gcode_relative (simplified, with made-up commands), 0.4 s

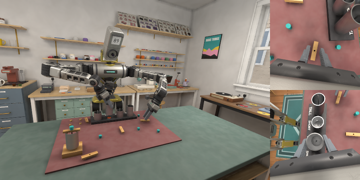R 371 -59 961, -13 48 -87, 96 27 0, 52. L 474 182 885, -12 -48 -87, -97 24 0, 32. Base. Camera 1206 -222 1269, -90 38 -22, 38 92 6

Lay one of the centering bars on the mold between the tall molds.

T1 G91 G1 X-0.2 Y-0.5 Z-24.8 A0.0 B0.0 C0.0 S45.9
T2 G91 G1 X-0.2 Y-0.8 Z-11.0
